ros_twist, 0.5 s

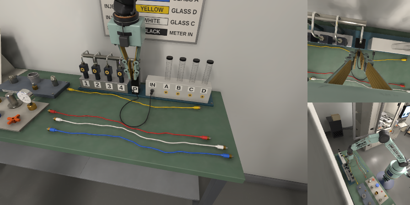R 811 -486 148, 19 0 -98, 0 -100 0, 12. Base. Camera 161 -681 508, 78 11 -61, 16 -99 3

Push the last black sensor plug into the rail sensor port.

twist: {linear: {x: 0.011, y: 0.000, z: 0.001}, angular: {x: 0.00, y: 0.00, z: 0.00}}
gripper: {position: 0.000}
cmd_vel: {linear: {x: 0.000, y: 0.000}, angular: {z: 0.000}}
